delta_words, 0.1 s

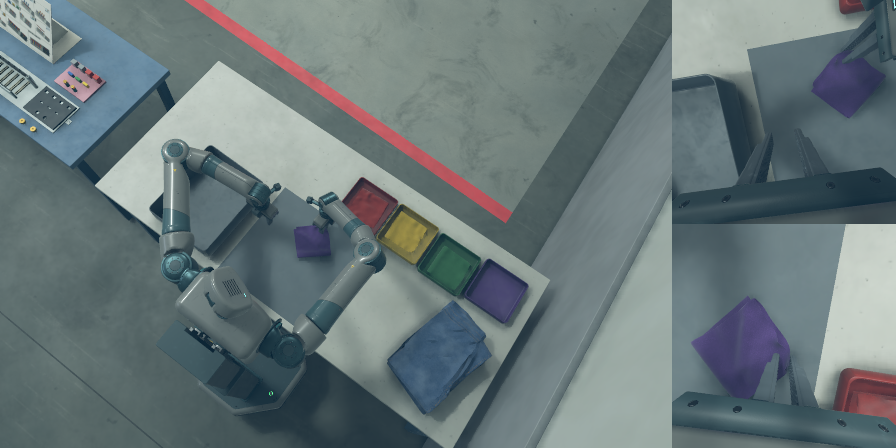R 50 2162 759, -6 99 -8, 60 11 79, 18. L -197 2029 754, 0 100 0, 80 0 -61, 40. Base. Camera 2976, 5 94 34, 100 -5 0

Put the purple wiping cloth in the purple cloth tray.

R left 3 down 4 near 4 tipnear 1 tipleft 1 close 1 L right 0 B500500500
